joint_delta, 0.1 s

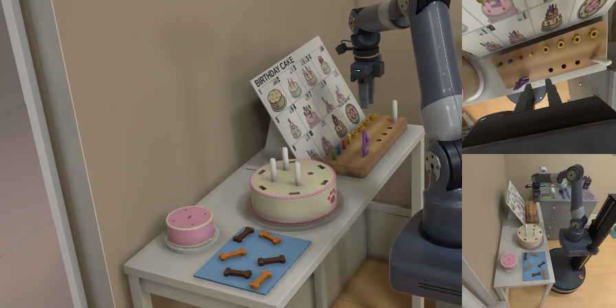R joints 44 29 78 0 73 -44, 390 -322 1000, 0 1 -100, 0 -100 -1, 28. Torso joints 465. Base. Camera -323 1450 1740, 50 -76 -41, -85 -51 -11

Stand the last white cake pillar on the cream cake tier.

R547555425497517454500
